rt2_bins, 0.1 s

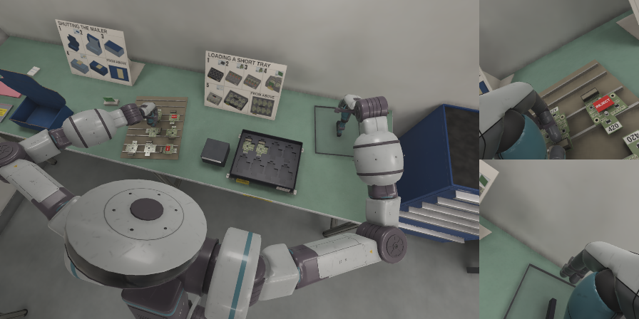R 788 -484 237, 0 0 -100, 100 0 0, 119, tips 21 -14 152, 30 130 154, 6 130 155. L 678 445 36, 0 1 -100, -96 -28 0, 0, tips 24 -43 133, 28 -71 135, 9 -55 81. Base. Camera 103 -201 1112, 39 11 -91, 25 -97 -1

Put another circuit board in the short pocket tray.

0 128 128 128 128 128 128 0 128 128 128 128 128 128 128 128 128 128 127 141 128 128 117 255 128 128 128 128 128 128 128 128 128 128 128 128
